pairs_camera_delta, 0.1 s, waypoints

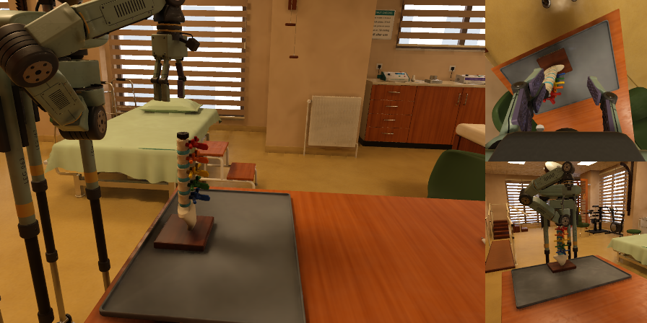R -189 -182 917, -3 95 31, 46 -26 85, 69. Base. Camera 501, 2 -95 -32

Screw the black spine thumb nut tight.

position x=-1 y=-1 z=+3 rotation rx=+0.1 ry=-0.4 rz=-0.5 | base forward=+0 left=-1 turn_left=+0.0
